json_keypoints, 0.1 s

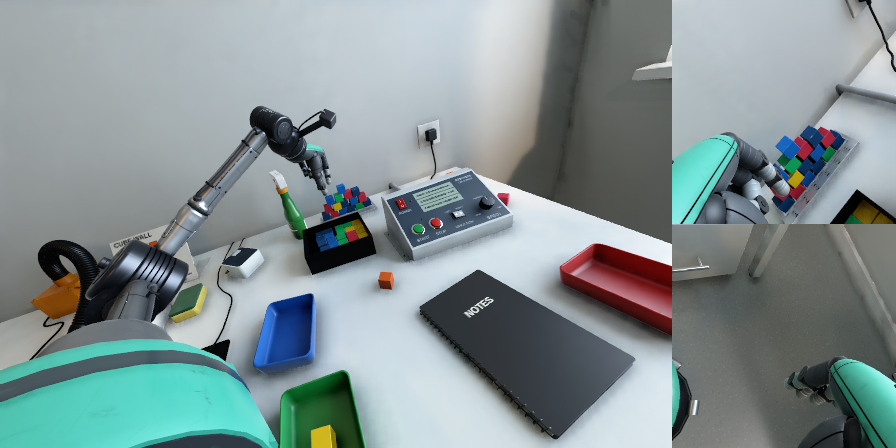R 168 -340 517, -33 0 -94, 94 0 -33, 96, tips 15 -12 123, 21 106 124, 4 106 125, -13 107 122, -28 104 102. L 578 547 921, 12 3 -99, -81 -57 -12, 23, tips 15 -20 124, 15 -73 126, 6 -43 74, -10 -40 66, -21 -39 60. Base. Head 48 15. Camera 230 70 1122, 51 72 -48, 69 -67 -27
{"right": {"points": [207.8, -340.7, 630.0, 113.1, -340.5, 536.1, 222.5, -340.2, 497.5], "thumb": [15.0, -12.0, 123.1], "index": [21.1, 105.7, 124.2], "middle": [4.0, 106.2, 125.3], "ring": [-12.5, 106.7, 121.6], "little": [-28.2, 104.4, 102.2]}, "left": {"points": [563.3, 543.7, 1040.0, 560.2, 535.0, 918.4, 595.2, 559.9, 923.4], "thumb": [14.7, -20.1, 124.4], "index": [14.9, -73.5, 125.7], "middle": [6.1, -43.1, 74.2], "ring": [-9.7, -40.1, 66.0], "little": [-21.0, -38.8, 59.7]}, "base": [0.0, 0.0, 0.000], "head": [0.836, 0.261]}

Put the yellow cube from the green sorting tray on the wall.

{"right": {"points": [207.9, -340.9, 629.9, 113.3, -340.6, 536.0, 222.6, -340.3, 497.4], "thumb": [14.9, -11.9, 123.1]}, "left": {"points": [534.6, 516.5, 1031.6, 529.8, 508.5, 910.0, 568.9, 527.0, 915.1], "thumb": [14.8, -19.8, 124.4], "index": [14.8, -73.0, 125.7], "middle": [6.1, -43.3, 74.5], "ring": [-9.8, -40.7, 66.3], "little": [-20.9, -38.9, 59.8]}, "head": [0.835, 0.264]}
